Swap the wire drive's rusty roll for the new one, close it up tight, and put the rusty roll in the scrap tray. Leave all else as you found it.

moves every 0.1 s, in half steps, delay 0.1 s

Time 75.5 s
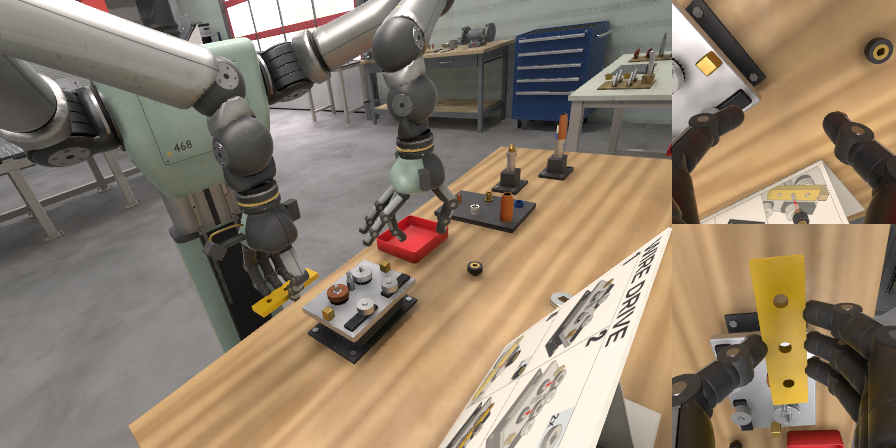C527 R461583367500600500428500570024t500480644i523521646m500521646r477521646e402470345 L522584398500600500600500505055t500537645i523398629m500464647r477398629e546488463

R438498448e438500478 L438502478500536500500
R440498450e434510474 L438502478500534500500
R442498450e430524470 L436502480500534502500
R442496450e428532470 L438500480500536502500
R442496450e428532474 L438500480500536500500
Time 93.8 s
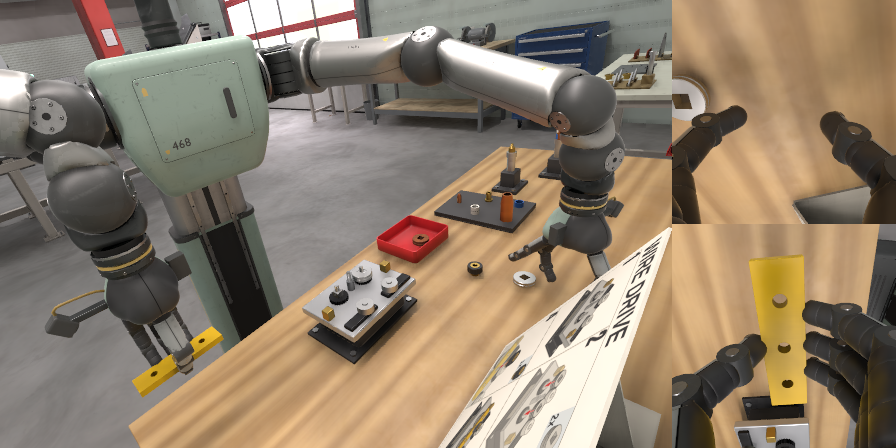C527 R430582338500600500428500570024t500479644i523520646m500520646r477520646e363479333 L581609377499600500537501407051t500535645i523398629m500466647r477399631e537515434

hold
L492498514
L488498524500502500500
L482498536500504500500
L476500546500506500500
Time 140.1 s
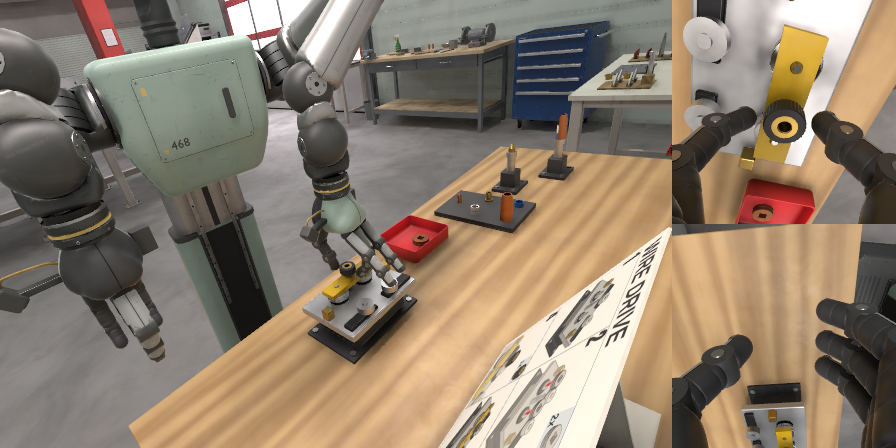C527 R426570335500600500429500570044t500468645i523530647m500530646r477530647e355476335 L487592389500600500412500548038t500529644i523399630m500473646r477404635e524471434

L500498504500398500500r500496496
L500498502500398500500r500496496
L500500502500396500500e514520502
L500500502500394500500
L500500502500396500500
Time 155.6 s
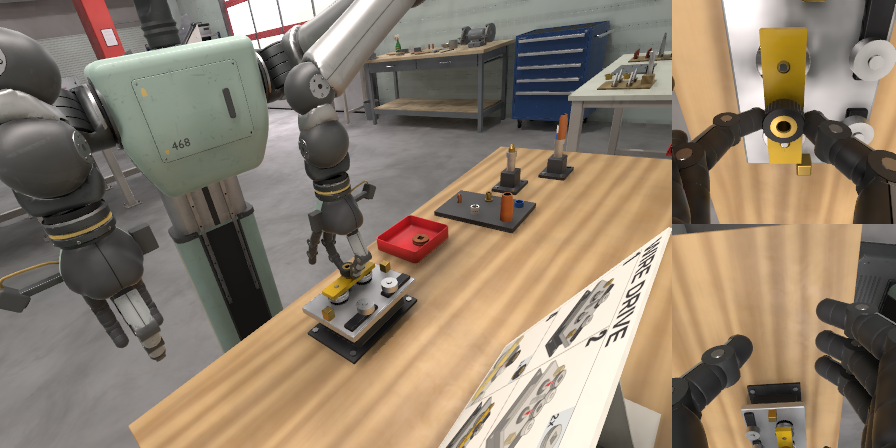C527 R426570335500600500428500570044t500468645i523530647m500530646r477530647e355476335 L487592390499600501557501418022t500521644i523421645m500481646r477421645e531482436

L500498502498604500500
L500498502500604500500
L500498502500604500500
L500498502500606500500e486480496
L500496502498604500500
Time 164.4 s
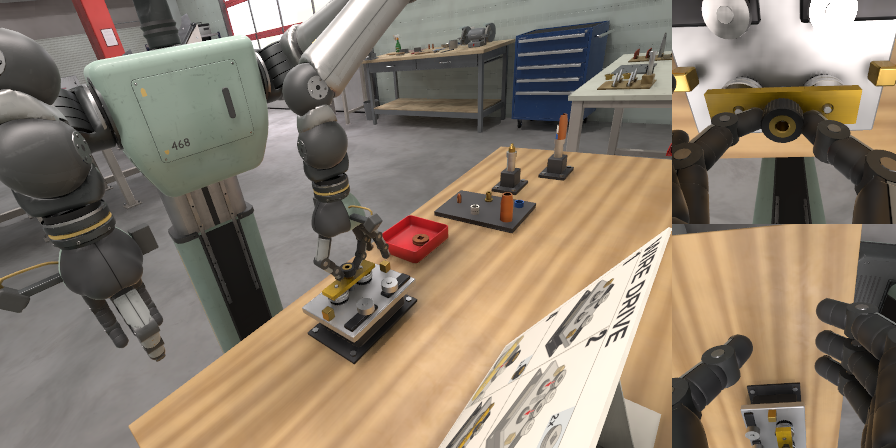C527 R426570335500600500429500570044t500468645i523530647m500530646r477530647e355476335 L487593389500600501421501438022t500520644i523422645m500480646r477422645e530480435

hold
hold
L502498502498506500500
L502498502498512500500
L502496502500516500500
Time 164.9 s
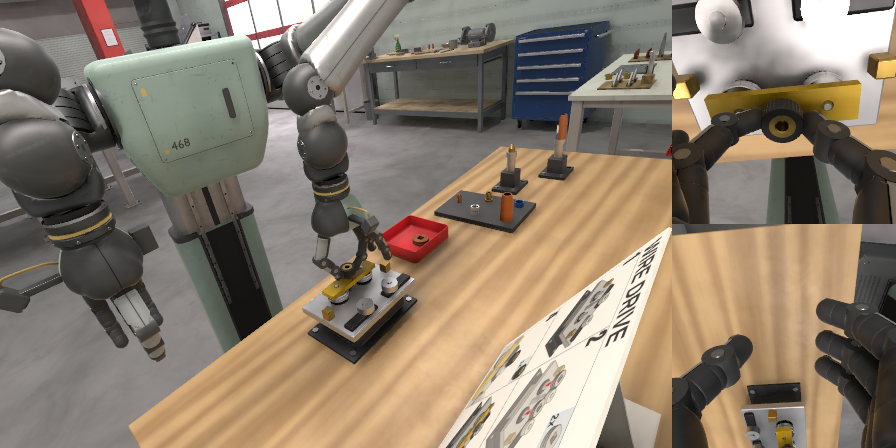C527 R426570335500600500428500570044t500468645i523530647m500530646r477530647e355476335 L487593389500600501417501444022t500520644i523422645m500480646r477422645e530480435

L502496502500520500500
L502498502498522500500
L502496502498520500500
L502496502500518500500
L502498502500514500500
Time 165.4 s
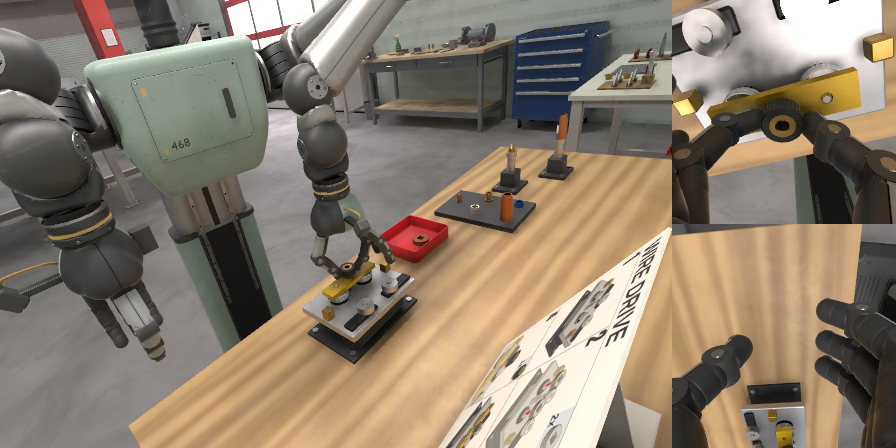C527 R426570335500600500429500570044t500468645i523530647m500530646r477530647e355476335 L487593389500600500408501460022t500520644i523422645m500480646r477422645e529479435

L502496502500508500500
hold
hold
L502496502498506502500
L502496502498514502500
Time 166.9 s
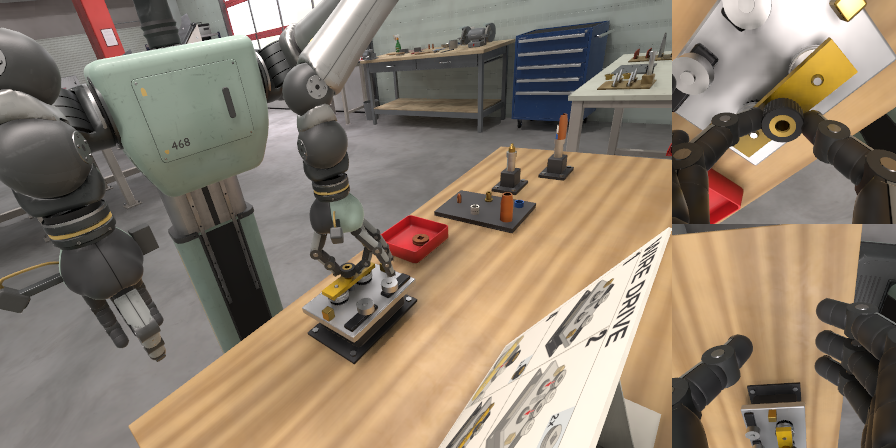C527 R426570335500600500429500570044t500468645i523530647m500530646r477530647e355476335 L487593390500600501400500507022t500520644i523422645m500480646r477422645e527476434

hold
hold
L502496502498508500500
L502498502498514500500
L502498502500518502500
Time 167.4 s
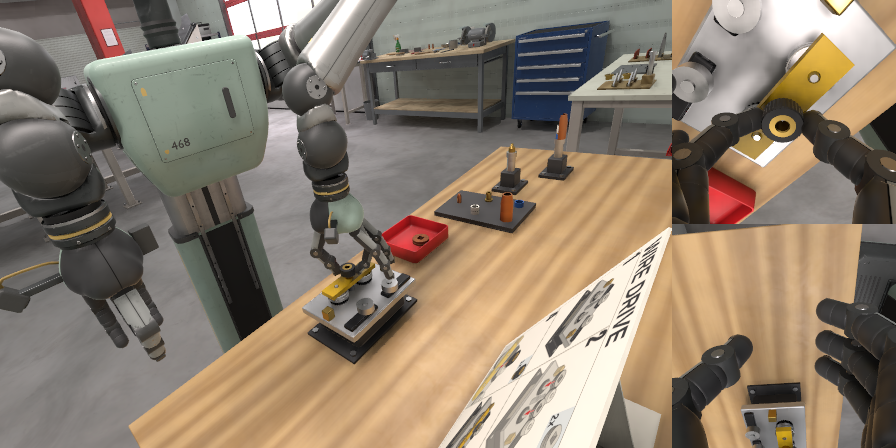C527 R426570335500600500428500570044t500468645i523530647m500530646r477530647e355476335 L487593390501600500401501517022t500520644i523422645m500480646r477422645e527476434

L502496502500522502500
L502496500500524500500
L502496500500526500500
L502496500500526500500
L502498500498526500500
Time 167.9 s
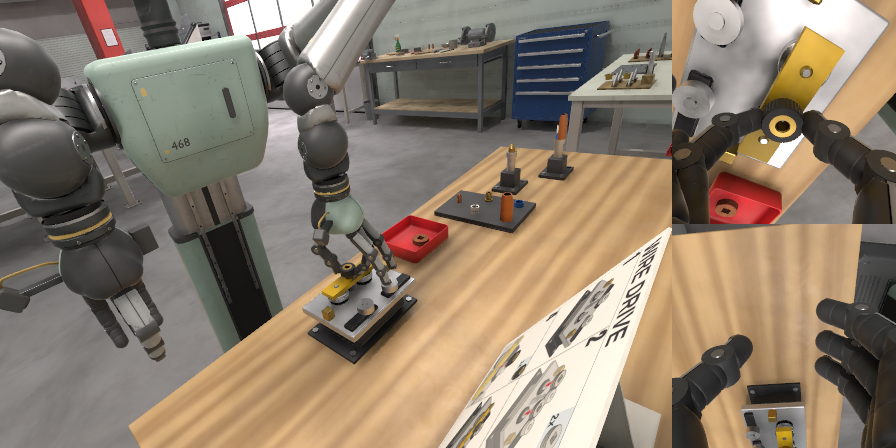C527 R426570335500600500429500570044t500468645i523530647m500530646r477530647e355476335 L487593390500600501407500537022t500520644i523422645m500480646r477422645e527475434

L502498502498526500500
L502496502500524500500
L502498500500520500500
L502498500500518500500e496492500
hold
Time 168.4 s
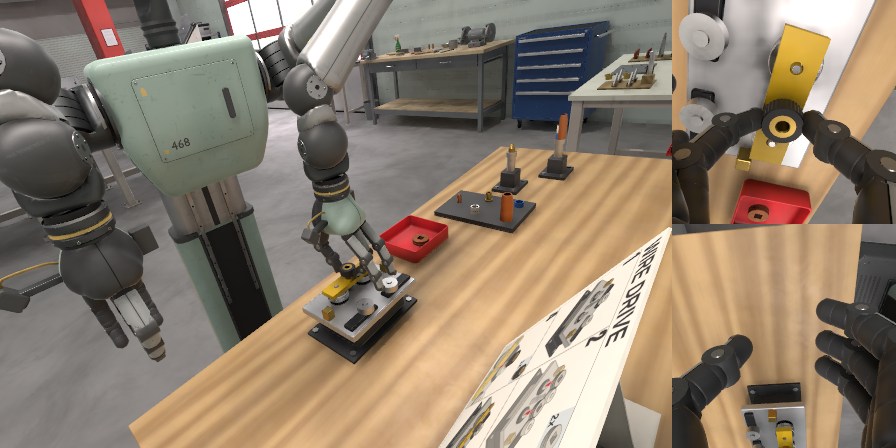C527 R426570335500600500429500570044t500468645i523530647m500530646r477530647e355476335 L487593390500600501417500555022t500520644i523422645m500480646r477422645e526474434

hold
L502498500498502500500
hold
hold
L502496502500506500500
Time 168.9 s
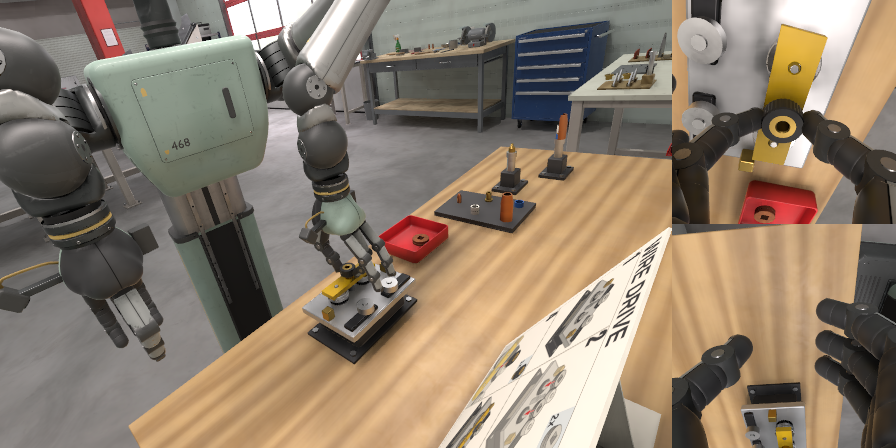C527 R426570335500600500429500570044t500468645i523530647m500530646r477530647e355476335 L487593390501600500418500557022t500520644i523422645m500480646r477422645e525473434

L502496502500510500500
L502498500500512500500
L502496500500514500500
L502496500500514500500
L502498500498512502500
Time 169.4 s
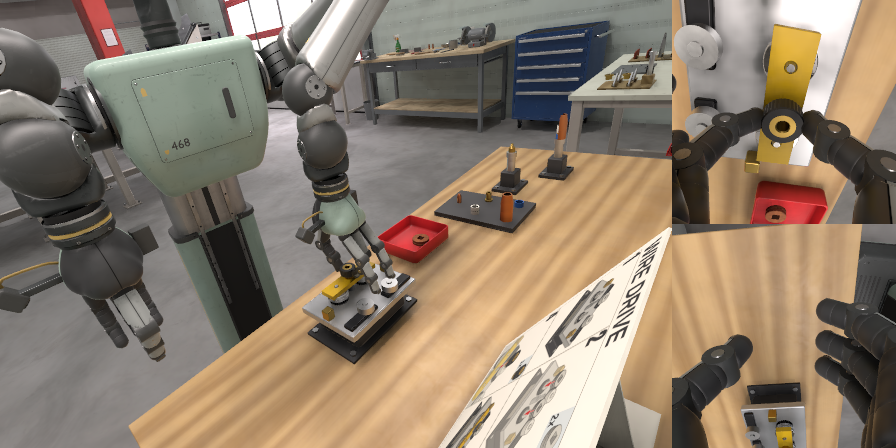C527 R426570335500600500428500570044t500468645i523530647m500530646r477530647e355476335 L487593390501600501423500564022t500520644i523422645m500480646r477422645e525473434

hold
L502496500500504500500
hold
hold
Lt500477490m500535481
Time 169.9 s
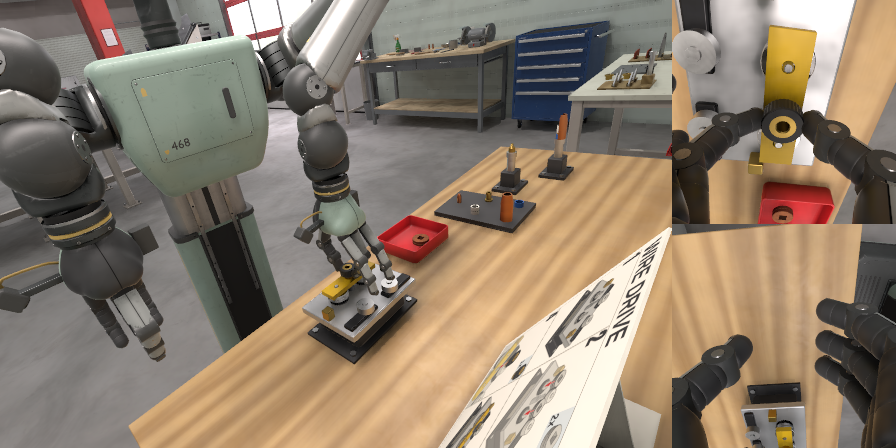C527 R426570335500600500429500570044t500468645i523530647m500530646r477530647e355476335 L487593390500600501426500567022t500520644i523422645m500480646r477422645e525473434

Lt500492498m500513496
Lt500501500m500500501
L502498502m500499500
Lt500500499
Lm500499499
Lt500501499m500497499
Lt500505500i500492496m500494500r500492496
Lt500507500i500486493r500484491
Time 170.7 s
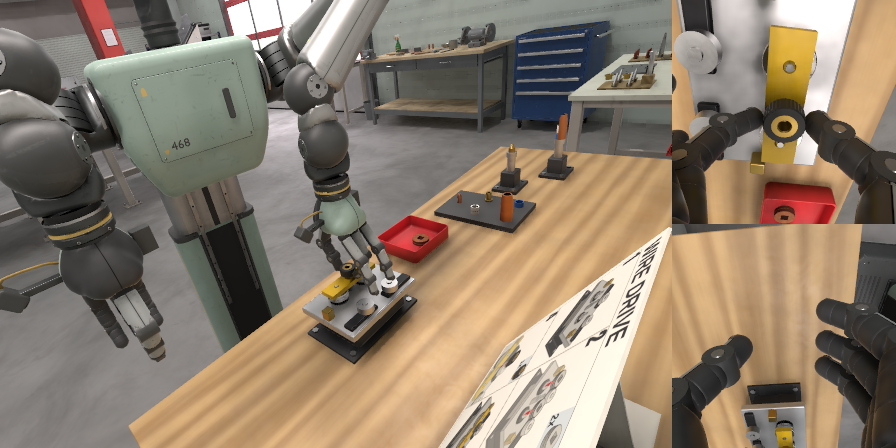C527 R426570335500600500429500570044t500468645i523530647m500530646r477530647e355476335 L487593389500600500426500568028t500524644i523422645m500478646r477422645e525473434

Li500486492r500484490
Lt500503501i500487491r500485490
Li500488491m500499501
Lr500493495
Li500495496
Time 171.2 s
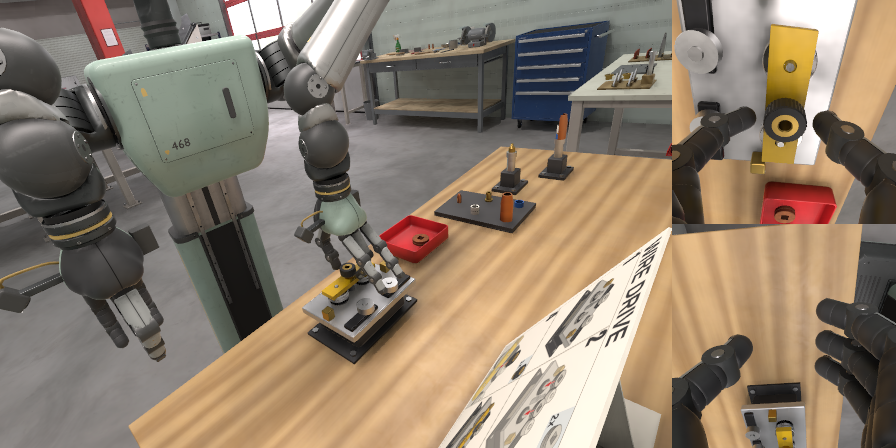C527 R426570335500600500429500570044t500468645i523530647m500530646r477530647e355476335 L487593389500600500426500568040t500530645i523403634m500472646r477401632e525473434

Li500498498
Rt500498500i500501500m500502501r500502500 L500498502t500501500m500499500r500498498
R500496502t500495500i500505500m500505501r500506500 L500492502t500505500i500499499m500495500
R500494504t500492500i500508500m500508500r500509500 L500484502t500508500m500492500
R500492504t500489500i500511500m500510500r500511500 L500478502t500511500m500490500
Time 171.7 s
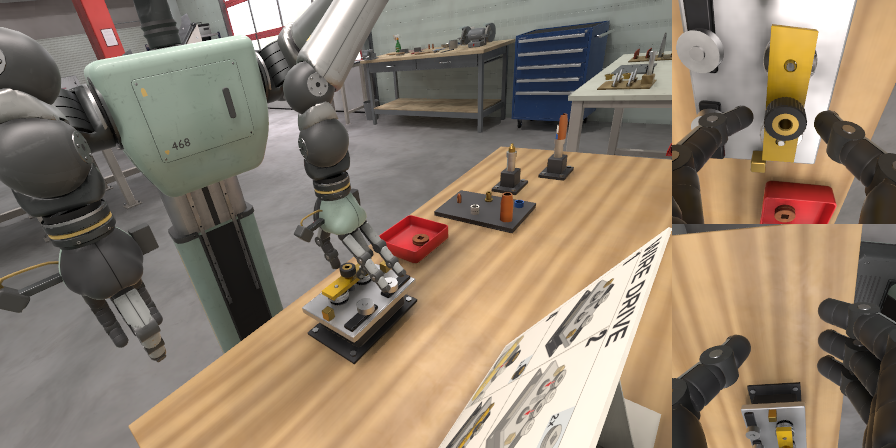C527 R426570335500600500429500570050t500466645i523533647m500533647r477533647e355476336 L487592389500600500426500568045t500532645i523398629m500469647r477399631e525472434

R498492504t500488500i500511500m500511500r500511500 L500474504t500512500m500489500
R498492502t500487500i500512500m500512500r500511500 L500472504t500512500m500488500
R500492502t500488500i500512500m500512500r500511500 L498470502t500512500m500488500
R500492502t500488500i500512500m500512500r500512500 L498470502t500512500m500488500
R500490502t500489500i500510500m500510500r500510500 L500466502t500513500m500488500
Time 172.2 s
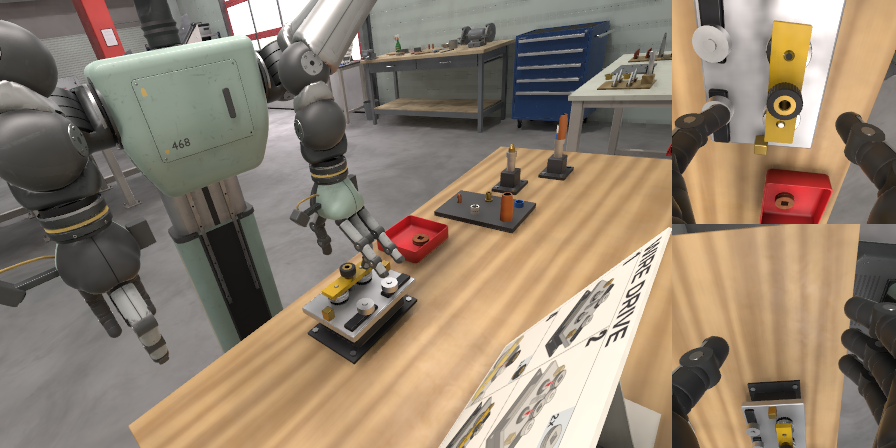C527 R426568335500600500429500570083t500449645i523550647m500550647r477550647e354475336 L487584389500600500426500568078t500548645i523398629m500452647r477399631e525468438

R500490502 L500466502
R500490504 L498466504
R500490504 L498466504t500503499
R500490502e506490504 L500466502e492478516
R500490502 L500466502
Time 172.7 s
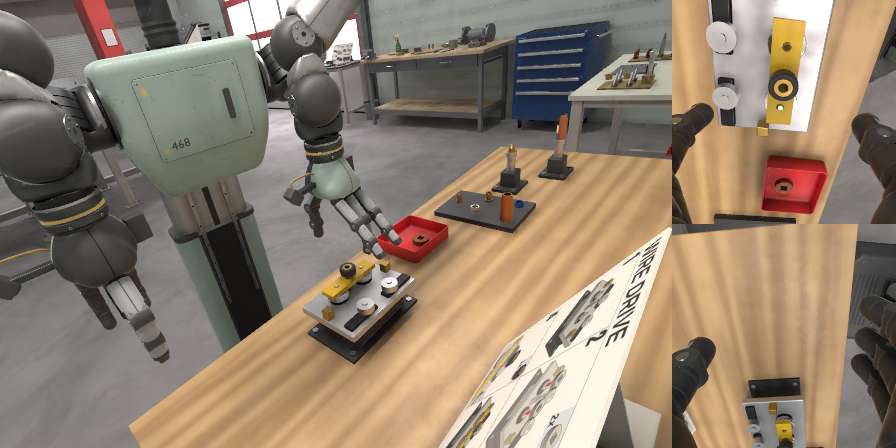C527 R426566335500600500429500570099t500441645i523558647m500558647r477558647e354474336 L487575389500600500426500568098t500558645i523398629m500443647r477399631e524464442

R500490502 L500466504t500501500
R500490502 L500468502
R500492504 L500470502
R500492504 L500472502
R500492504 L500474502
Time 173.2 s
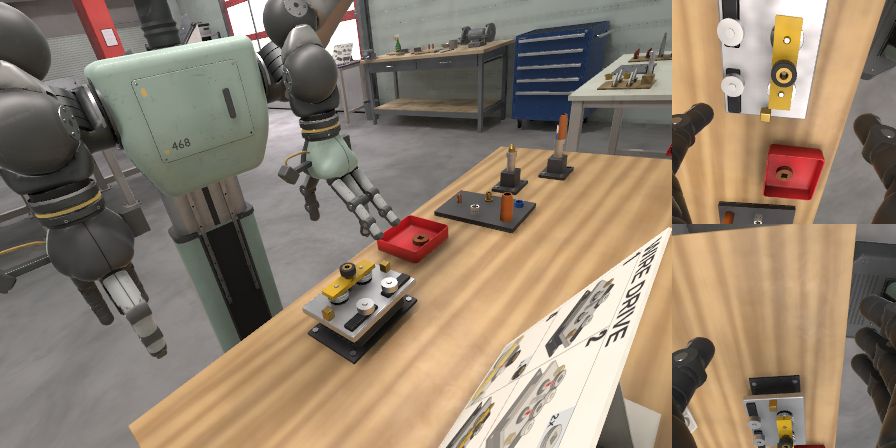C527 R426564335500600500429500570100t500440645i523558647m500558647r477558647e354473337 L487567389500600500426500568100t500560645i523398629m500442647r477399631e522459446

R500492502 L500478502
R500494502 L500482502
R500496502 L502490504
hold
hold
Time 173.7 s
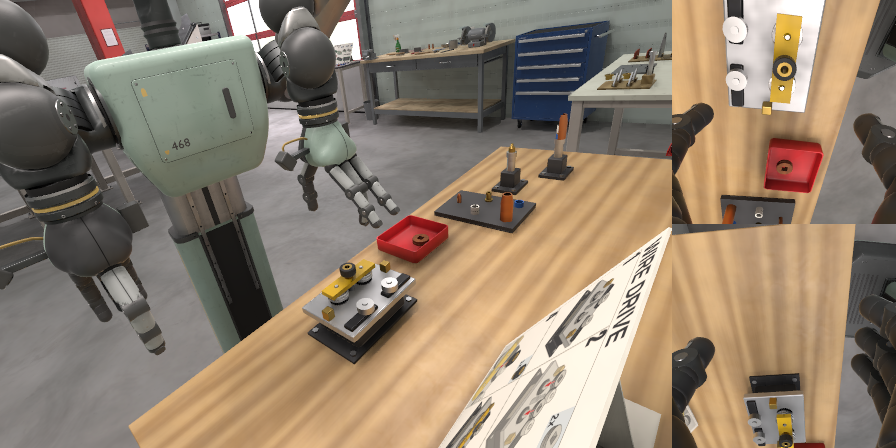C527 R426562335500600500429500570100t500440645i523558647m500558647r477558647e354472338 L487563389500600500426500568100t500560645i523398629m500442647r477399631e521456449

hold
L498498502
hold
hold
hold
hold
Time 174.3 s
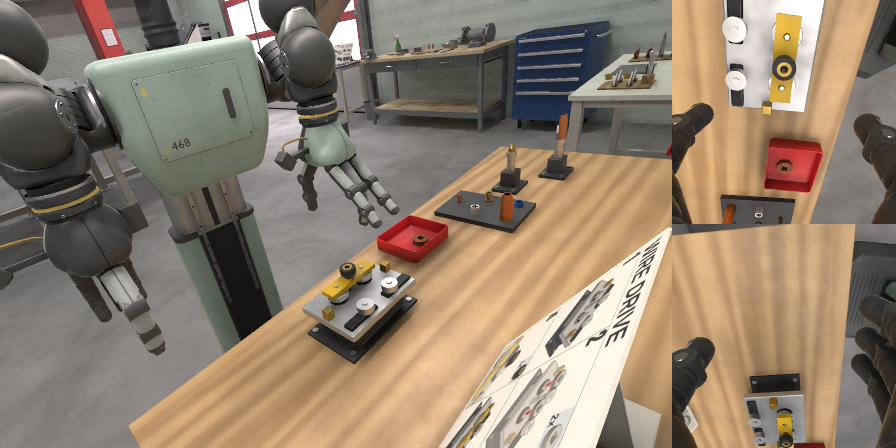C527 R426562335500600500429500570100t500440645i523558647m500558647r477558647e354472338 L487563389500600500426500568100t500560645i523398629m500442647r477399631e521456449

hold
hold
hold
hold
hold
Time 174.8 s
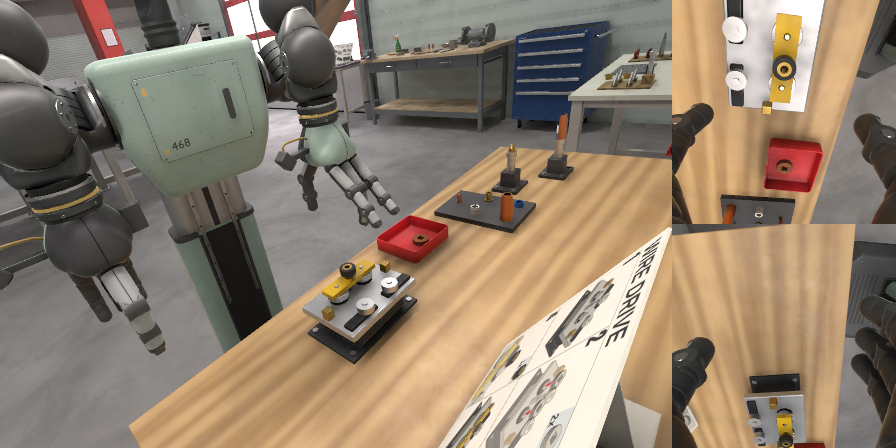C527 R426562335500600500429500570100t500440645i523558647m500558647r477558647e354472338 L487563389500600500426500568100t500560645i523398629m500442647r477399631e521456449

done
